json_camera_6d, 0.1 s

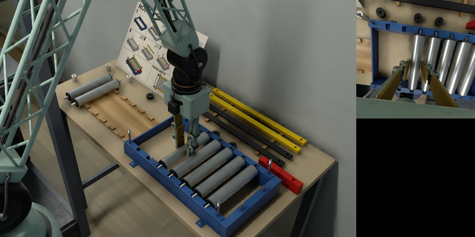R 24 88 1298, 0 76 65, 68 48 -56, 41. Camera 990, 0 -76 -65
{"arm": {"position": [0.024, 0.088, 1.298], "rotation": [0.733, -0.441, 0.518, 0.680, 0.477, -0.557], "gripper": 0.041}}

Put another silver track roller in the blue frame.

{"arm": {"position": [0.023, 0.071, 1.284], "rotation": [0.733, -0.441, 0.517, 0.680, 0.477, -0.557], "gripper": 0.046}}
